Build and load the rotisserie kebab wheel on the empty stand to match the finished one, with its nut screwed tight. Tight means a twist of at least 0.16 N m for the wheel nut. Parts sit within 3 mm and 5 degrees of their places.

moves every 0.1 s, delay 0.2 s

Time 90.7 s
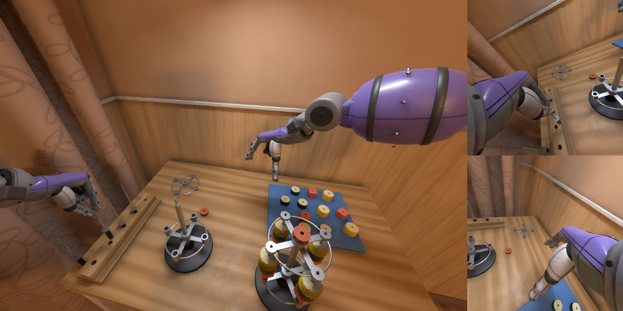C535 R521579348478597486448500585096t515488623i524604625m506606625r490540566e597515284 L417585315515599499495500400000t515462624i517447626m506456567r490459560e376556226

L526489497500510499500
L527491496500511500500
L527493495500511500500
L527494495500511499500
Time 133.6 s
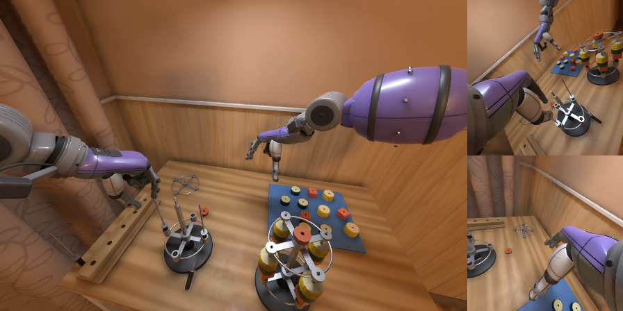C535 R521578347478597486448500585096t515488623i524604625m506606625r490540566e597515283 L454572310508600502426507433010t515471624i515435625m506456574r490460566e378517243

L502502489502513503500
L502503488502513503500
L503504489502513503500
L503505489503513503500
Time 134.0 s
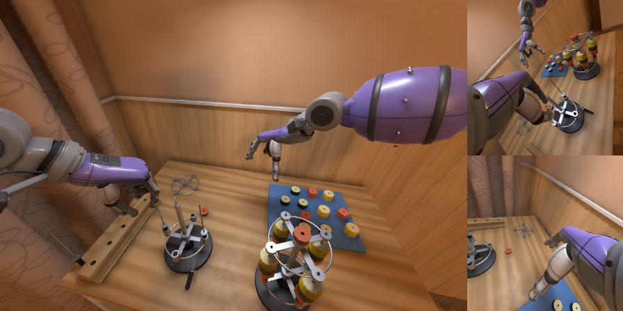C535 R521578347478597486448500585096t515488623i524604625m506606625r490540566e597515283 L455573305504600504414505449010t515471624i515435625m506456574r490460566e377519242

L504506490503512503500
L505507490503513503500
L505508491503513503500
L506510491503513502500
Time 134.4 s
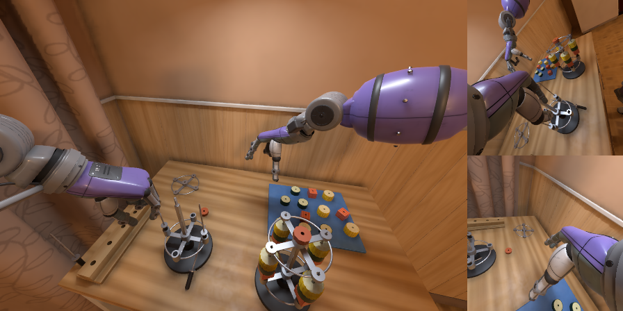C535 R521578347478597486448500585096t515488623i524604625m506606625r490540566e597515283 L456575300500600509405503468010t515471624i515435625m506456574r490460566e377519242

L508514491504513501500
L509517492504512501500
L510521493504512501500
L510523495505512500500
